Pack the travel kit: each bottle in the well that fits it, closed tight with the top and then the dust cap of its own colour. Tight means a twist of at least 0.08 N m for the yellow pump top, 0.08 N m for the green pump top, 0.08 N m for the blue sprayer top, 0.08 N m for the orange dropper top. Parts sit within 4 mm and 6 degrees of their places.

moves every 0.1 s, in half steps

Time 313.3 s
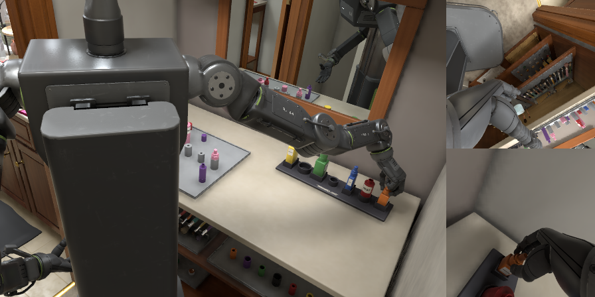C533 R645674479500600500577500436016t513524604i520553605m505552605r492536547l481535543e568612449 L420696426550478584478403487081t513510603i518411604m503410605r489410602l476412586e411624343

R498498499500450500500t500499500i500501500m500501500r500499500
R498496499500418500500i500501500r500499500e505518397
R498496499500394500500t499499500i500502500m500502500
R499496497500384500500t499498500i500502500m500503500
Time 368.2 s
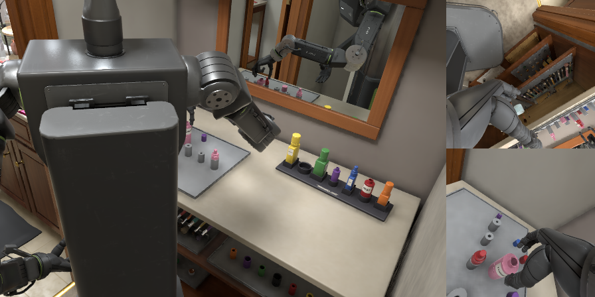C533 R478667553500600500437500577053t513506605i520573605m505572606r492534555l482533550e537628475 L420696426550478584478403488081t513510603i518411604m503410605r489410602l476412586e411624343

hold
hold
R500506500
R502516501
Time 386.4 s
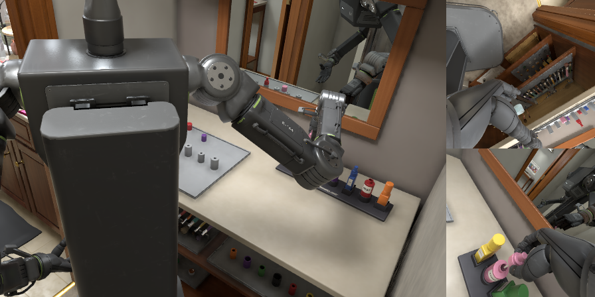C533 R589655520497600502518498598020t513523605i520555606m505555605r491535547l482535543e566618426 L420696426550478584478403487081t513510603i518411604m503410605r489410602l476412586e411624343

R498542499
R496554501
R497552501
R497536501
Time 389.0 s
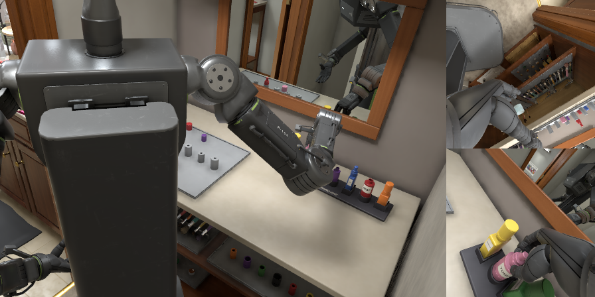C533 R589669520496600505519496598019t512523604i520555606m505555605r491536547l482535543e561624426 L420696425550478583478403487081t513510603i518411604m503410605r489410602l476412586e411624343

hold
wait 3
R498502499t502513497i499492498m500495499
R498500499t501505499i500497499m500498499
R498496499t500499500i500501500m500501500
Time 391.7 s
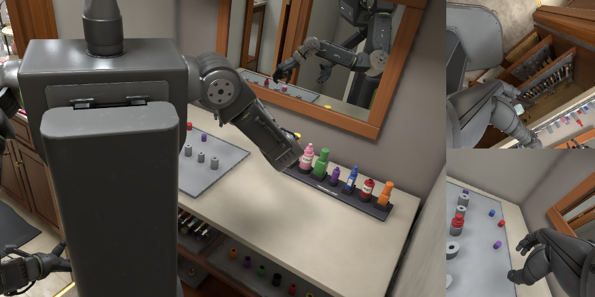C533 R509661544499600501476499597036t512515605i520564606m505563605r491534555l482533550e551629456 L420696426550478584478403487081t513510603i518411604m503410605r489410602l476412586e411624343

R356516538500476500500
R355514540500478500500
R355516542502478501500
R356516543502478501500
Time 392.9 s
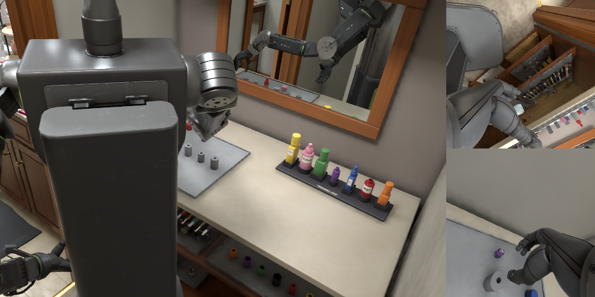C533 R439674565500600499444501583036t512515605i520564606m505563605r491534555l482533550e500629486 L420696426550478584478403488081t513510603i518411604m503410605r489410602l476412586e411624343

R436564515
R467546506
R485526500
hold
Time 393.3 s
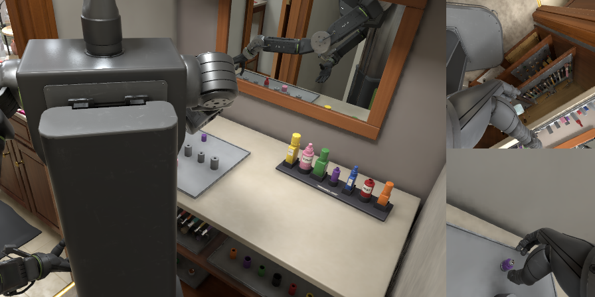C533 R433681566500600500444500583036t512515605i520564606m505563605r491534555l482533550e490625488 L420696426550478584478403488081t513510603i518411604m503410605r489410602l476412586e411624343

hold
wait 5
R503498499
hold
hold
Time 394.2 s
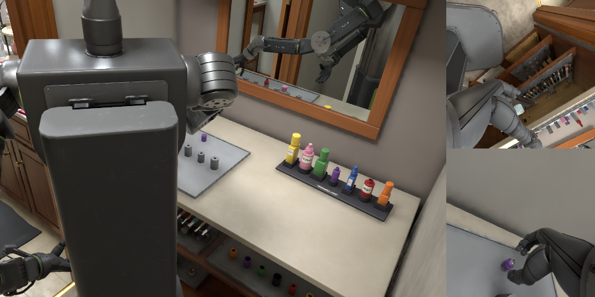C533 R433681566500600500444500583036t512515605i520564606m505563605r491534555l482533550e490625488 L420696426550478584478403488081t513510603i518411604m503410605r489410602l476412586e411624343

R501512496
R501526496
R499538496
R501536498
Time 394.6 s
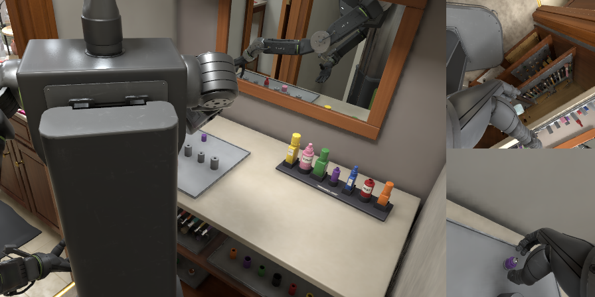C533 R433685566500600500444500583036t512515605i520564606m505563605r491534555l482533550e489625488 L420696426550478584478403488081t513510603i518411604m503410605r489410602l476412586e411624343

R501526498
hold
hold
hold
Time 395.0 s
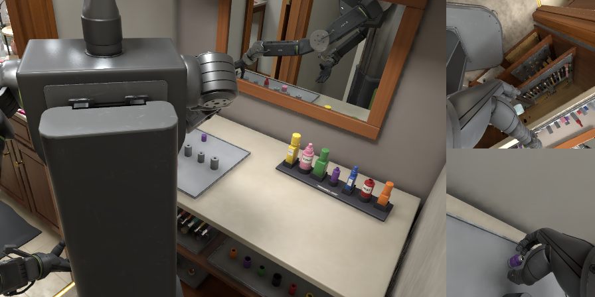C533 R433688566500600500444500583036t512515605i520564606m505563605r491534555l482533550e487624488 L420696426550478584478403488081t513510603i518411604m503410605r489410602l476412586e411624343

hold
Rt501506500i500494500m500496501
hold
Rt500506500i500494500m500495500
Rt500505500i500494500m500494500
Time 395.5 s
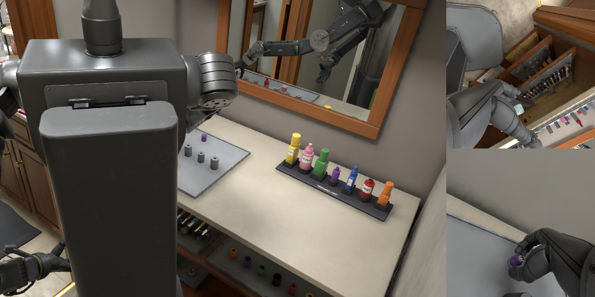C533 R433688566500600500444500583026t513520605i520558606m505559606r491534555l482533550e487624488 L420696426550478584478403488081t513510603i518411604m503410605r489410602l476412586e411624343

Rt500505500i500494500m500494500
Rt500505500i500494500m500494500
Rt500505500i500493500m500494500
Rt500500499i500498499m500494499
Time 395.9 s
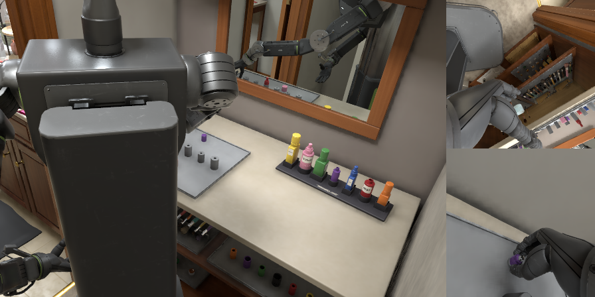C533 R433688566500600500444500583015t513524605i520552606m505552606r491534555l482533550e487624488 L420696426550478584478403488081t513510603i518411604m503410605r489410602l476412586e411624343

R501484498t500504499i499496499m500498499
R503462499t501512497i499495498m500497498r500500499l500500499
R519436493500502500500t502518494i499492497m500495497r500500498l501500498
R548418482500506500500t501515496i499493498m500495498
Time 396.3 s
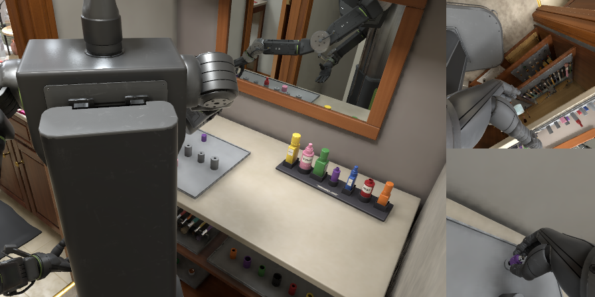C533 R433685566500600500444500583013t512525605i520551606m505551605r491534555l482533550e490626487 L420696426550478584478403488081t513510603i518411604m503410605r489410602l476412586e411624343

R579416468500510500500i498492497m499494497r500500498l501500498
R605428460500516500500t502515495i498491497m499493497r500500498l501500498
R623446457498520499500t502517494i498490496m499492496r500500498
R632462454498522499500i498490497r500500498l500500498
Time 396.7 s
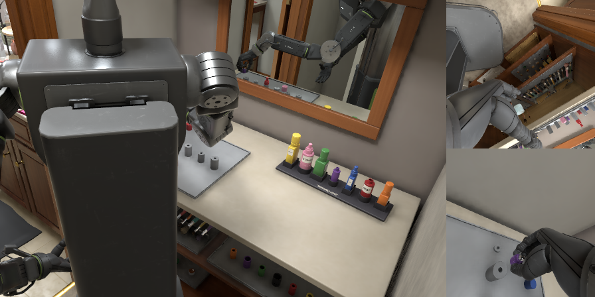C533 R448671561500600501450499587012t512526604i521551606m505551605r492534552l483533547e506632482 L420696426550478584478403487081t513510603i518411604m503410605r489410602l476412586e411624343

R637472453498524499500r500500498l500500498
R637476451498524499500r500500498
R637476451498526499500
R633474450498524499500r500501498l500501498
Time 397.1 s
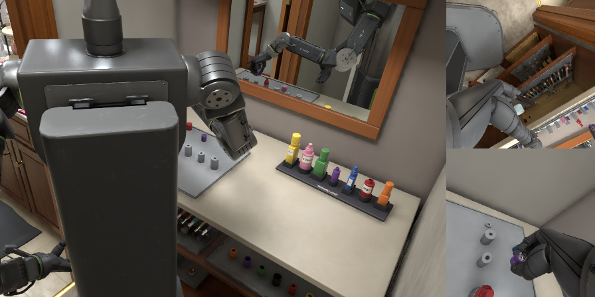C533 R467667554500600501461499592012t512526604i520551606m504551605r492534550l482533545e524636473 L420696426550478584478403487081t513510603i518411604m503410605r489410602l476412586e411624343

R633474450498524499500
R635478452498524499500
R638480454498524499500
R644480457498526499500i498489496m501493497r500501499l500501499
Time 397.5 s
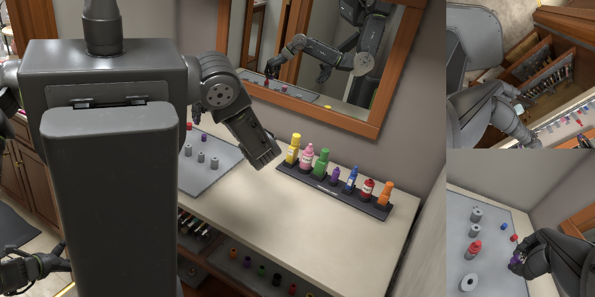C533 R492663546499600500476500597012t513526604i521551606m504551605r492535548l482534543e539635462 L420696426550478584478403487081t513510603i518411604m503410605r489410602l476412586e411624343

R644478455499526497500
R643476451501526498500
R638476447501524498500
R636474447500524500500
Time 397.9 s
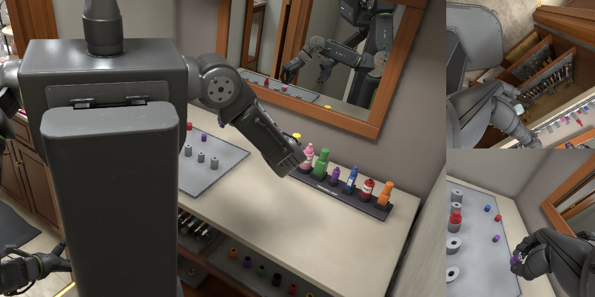C533 R515660538499600501489499599012t512526604i521550606m506551605r492536547l482535542e553629450 L420696426550478583478403487081t513510603i518411604m503410605r489410602l476412586e411624343

R634474448498524499500
R635476451498524499500
R637478451499526497500
R637478451499526497500
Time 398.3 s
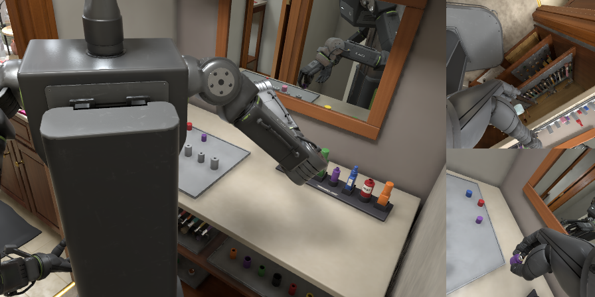C533 R534656530499600500501500600012t512526604i521550606m506551605r492536547l482535542e561624436 L420696426550478583478403487081t513510603i518411604m503410605r489410602l476412586e411624343

R637476451499526497500
R637476453499526497500
R637478453499526497500
R636482455501526498500
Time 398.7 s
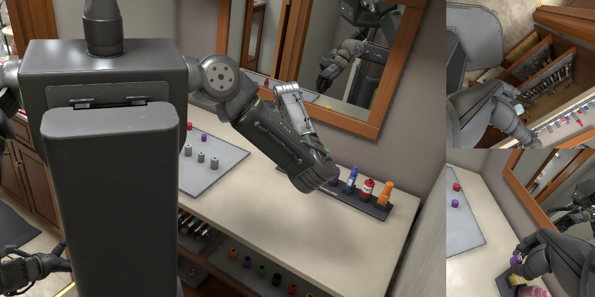C533 R559652522499600500517500599012t512526604i521550606m506551605r492536547l482535542e563621425 L420696426550478583478403487081t513510603i518411604m503410605r489410602l476412586e411624343

R636482455501524498500
R636480455500524500500
R636480455498526499500
R637482453498526499500
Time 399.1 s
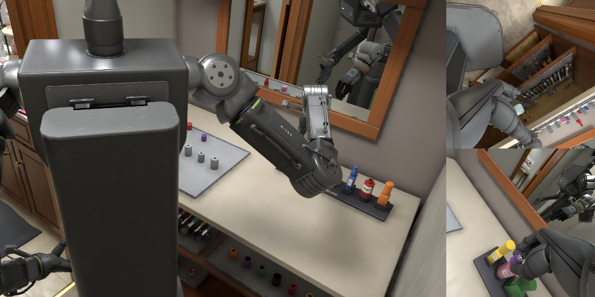C533 R581649514499600501530500596012t512526604i521550606m506551605r492536547l482535542e564619419 L420696426550478584478403487081t513510603i518411604m503410605r489410602l476412586e411624343

R635494452499524497500
R632512454501522498500
R616542457501518498500
R594576467
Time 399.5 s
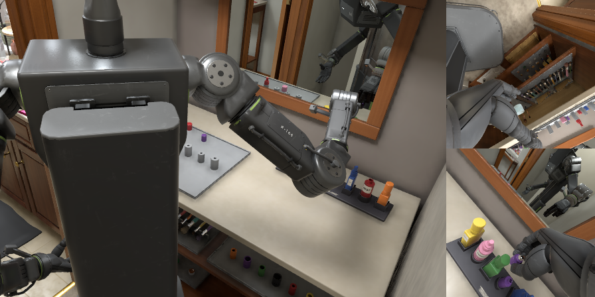C533 R602650507499600500541500591012t512526604i521550606m506551605r492536547l482535542e565618418 L420696426550478584478403487081t513510603i518411604m503410605r489410602l476412586e411624343

R564598476t503517494
R538602485
R518580491
R506548495
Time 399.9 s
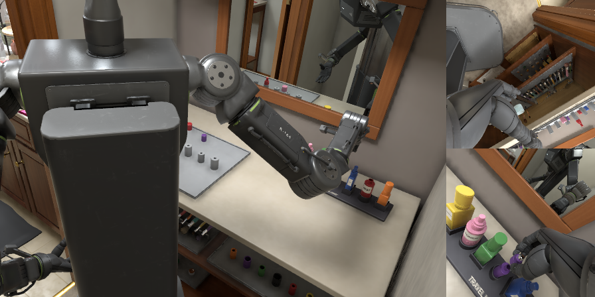C533 R611665504499600500543500590012t513526604i521550606m506551605r492536547l482535542e563621419 L420696426550478584478403487081t513510603i518411604m503410605r489410602l476412586e411624343

R501520498
hold
hold
hold
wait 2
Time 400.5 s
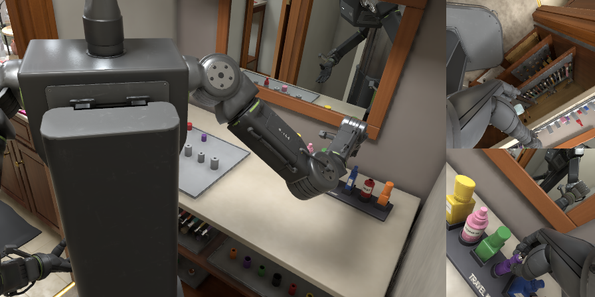C533 R611668504500600500543500590012t513526604i521550606m506551605r492536547l482535542e562621420 L420696426550478584478403487081t513510603i518411604m503410605r489410602l476412586e411624343

R496500501i497489496m499494498
R495500503
hold
hold
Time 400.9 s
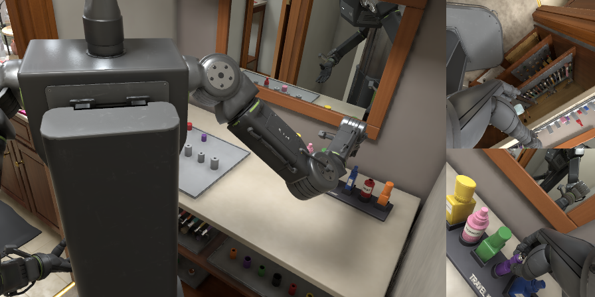C533 R611668504500600500543500590012t513526604i520551606m505551605r492536547l482535542e562622420 L420696426550478584478403487081t513510603i518411604m503410605r489410602l476412586e411624343

hold
R501500498505500506500
R503504497512500510500
R504504495512500510500
Re501498496
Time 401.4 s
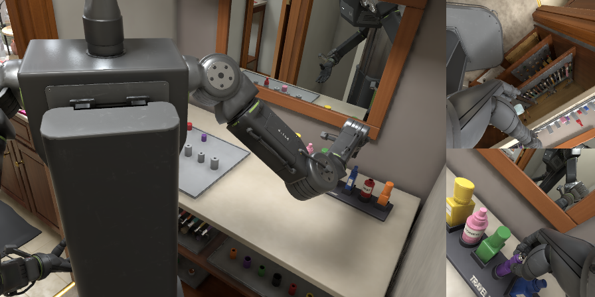C533 R611669504496600505543498590012t513526604i520551606m505551605r492536547l482535542e562622419 L420696426550478584478403487081t513510603i518411604m503410605r489410602l476412586e411624343

hold
hold
hold
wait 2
R500502500499500502500
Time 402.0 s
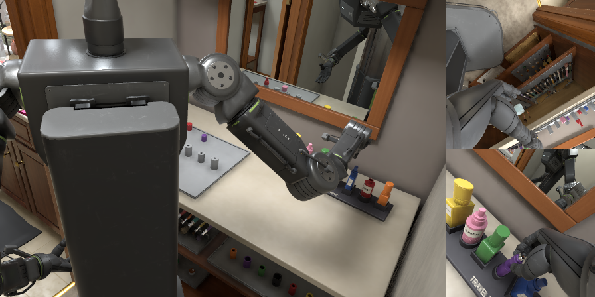C533 R611669503495600506543497590012t513526604i520551606m505551605r492536547l482535542e562622419 L420696426550478584478403487081t513510603i518411604m503410605r489410602l476412586e411624343

R500504500
R500508500
R500510500
R500512500
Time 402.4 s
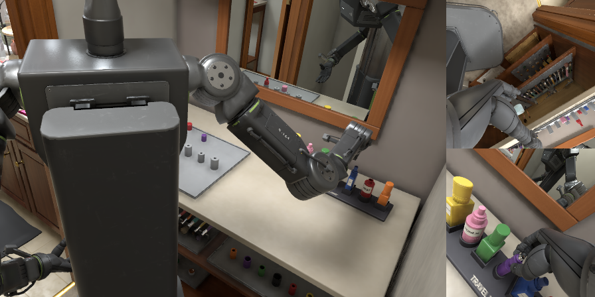C533 R612670503494600506543498590012t513526604i520551606m505551605r492536547l482535542e562622420 L420696426550478584478403487081t513510603i518411604m503410605r489410602l476412586e411624343

R500512500t501517495
R498514499
R497514501
R497514501
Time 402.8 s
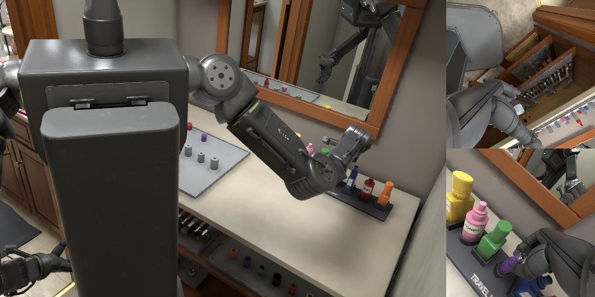C533 R612673503494600506543498590012t512526605i520551606m505551605r492536547l482535542e562622420 L420696426550478584478403487081t513510603i518411604m503410605r489410602l476412586e411624343

R497512501
R498512499
R499514497
R501518498
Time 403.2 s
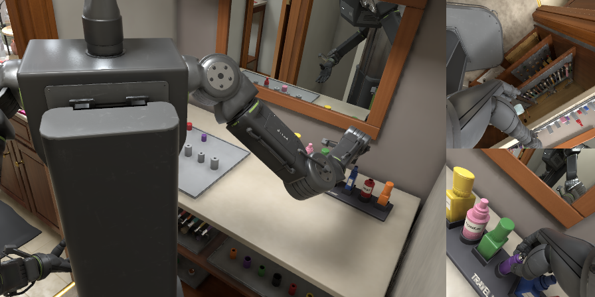C533 R612674503494600506543497590012t512526605i520551606m505551605r492536547l482535542e561623421 L420696426550478584478403487081t513510603i518411604m503410605r489410602l476412586e411624343

hold
R500516500
R499502502500500500500
R500500500
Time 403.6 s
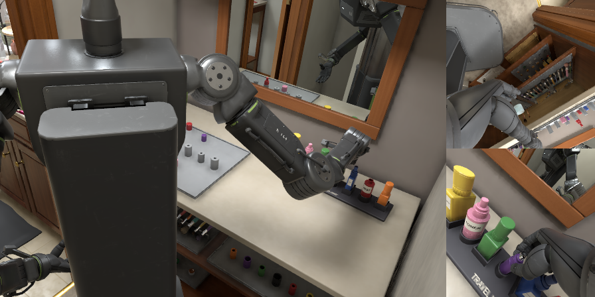C533 R612675503494600506543497590012t512526605i520550606m505550605r492536547l482535542e561623421 L420696425550478583478403487081t513510603i518411604m503410605r489410602l476412586e411624343

hold
hold
hold
hold
R498502499498502499500t502513496i498492497m500496499
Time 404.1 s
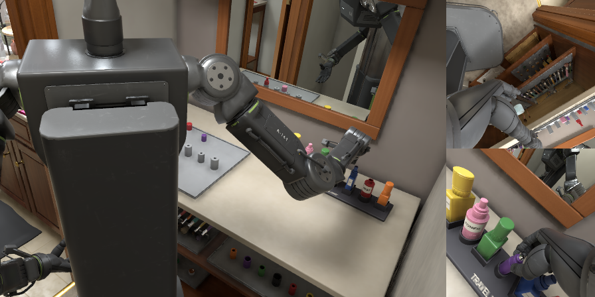C533 R612674503494600507543497590012t512526605i520550606m505551605r492536547l482535542e561623421 L420696426550478584478403487081t513510603i518411604m503410605r489410602l476412586e411624343

R498498499t501504499i499497499m500499500
R498494499t500499500i500501500m500501500
R498488499t500499500i500501500
R498470499t500499500i500502500m500502500
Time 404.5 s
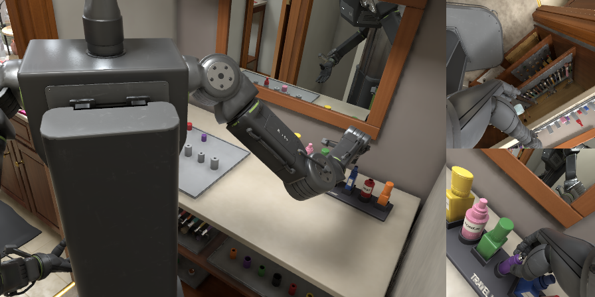C533 R612674503494600506544497590016t512524605i520552606m505552605r492536547l482535542e561623420 L420696426550478584478403487081t513510603i518411604m503410605r489410602l476412586e411624343

R495446503500498500500t500498500i500502500m500502500
R477420507500492500500t500495500i500507500m500506500r500499501l500499501
R454406513500484500500t500491500i500511500m500511500r500498503
R419412523498476499500t500492500r500499505l500499503
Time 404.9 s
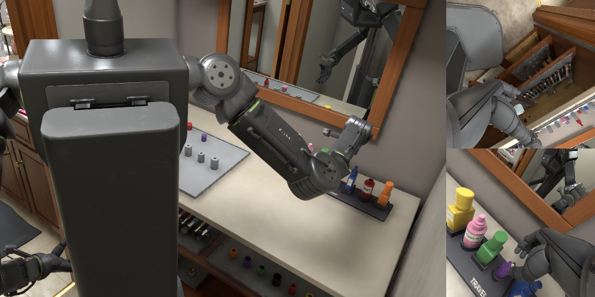C533 R610665504494600506542497591024t512521605i520557606m505556605r492535548l482534543e563620418 L420696426550478584478403487081t513510603i518411604m503410605r489410602l476412586e411624343

R392432531499468497500
R373460537499464497500r500500502l501499505
R364482539499462497500r500500502
R360498539500462500500l500499503
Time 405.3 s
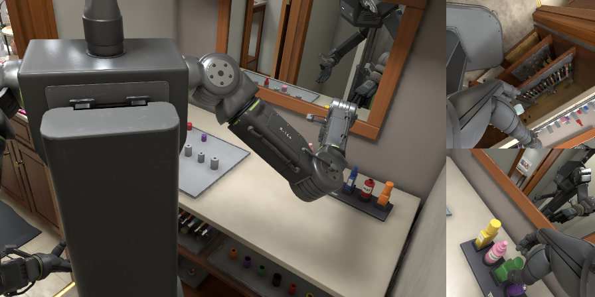C533 R591654509496600504524497597038t512514605i520564606m505564605r492534552l482533548e563619416 L420696426550478584478403487081t513510603i518411604m503410605r489410602l476412586e411624343

R360504537500462500500r500500502
R358506537500462500500l500500501
R356506536500462500500r500500502
R353506535500462500500
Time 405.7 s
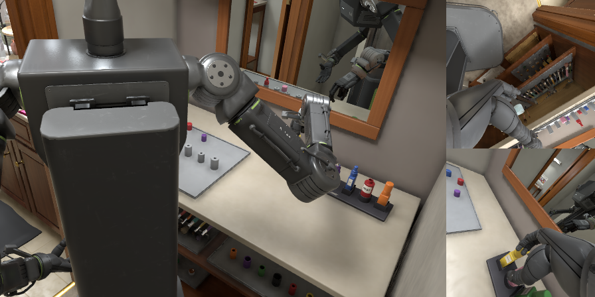C533 R569655515496600503503497600038t512514605i520564606m505564605r492534555l482533550e562621418 L420696426550478584478403487081t513510603i518411604m503410605r489410602l476412586e411624343

R353506535501462498500
R353506533499462497500
R356508532499464497500
R356508532498462499500
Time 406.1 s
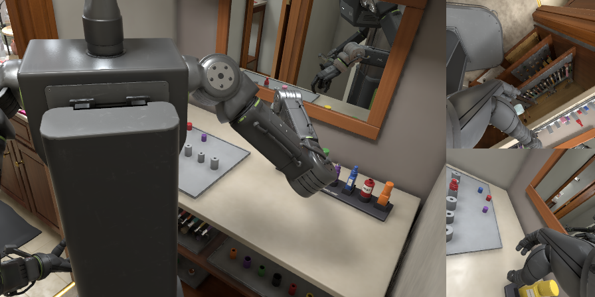C533 R546656521497600501483498598038t512514605i520564606m505564605r492534556l482533550e563622425 L420696426550478584478403487081t513510603i518411604m503410605r489410602l476412586e411624343

R356508532500462500500
R356506536500462500500
R358504539501462498500
R357502541501464498500
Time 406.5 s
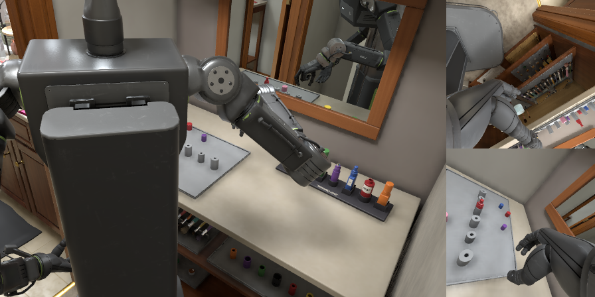C533 R523658526498600500463499593038t512514605i520564606m505564605r492534556l482533550e562623437 L420696426550478584478403487081t513510603i518411604m503410605r489410602l476412586e411624343

R358500539501462498500
R358500537500462500500
R359504535500462500500
R361510536500462500500
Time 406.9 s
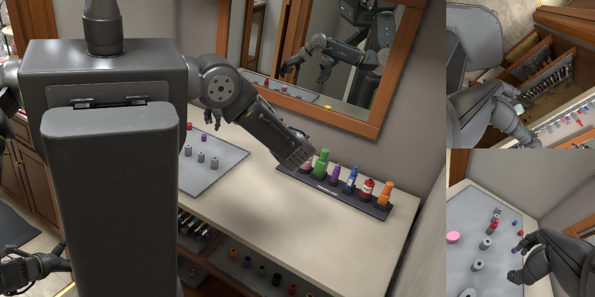C533 R501658533500600499444500583038t512514605i520564606m505564605r492534556l482533550e555626453 L420696426550478584478403487081t513510603i518411604m503410605r489410602l476412586e411624343

R361516536501464498500
R366526533503472499500
R374538527
R402552519502492501500
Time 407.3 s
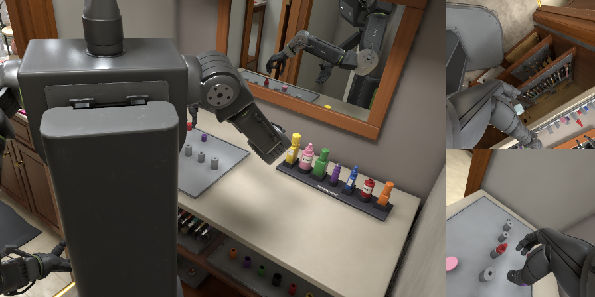C533 R479662538501600499431501573038t512514605i520564606m505564605r492534556l482533550e542631466 L420696426550478584478403488081t513510603i518411604m503410605r489410602l476412586e411624343

R431556512
R463544505
hold
hold
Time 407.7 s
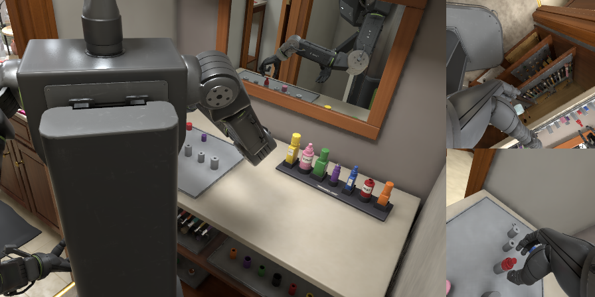C533 R471670540501600499430501572038t512514605i520564606m505564605r492534556l482533550e534634468 L420696426550478584478403488081t513510603i518411604m503410605r489410602l476412586e411624343

R500502500
hold
hold
R499508502
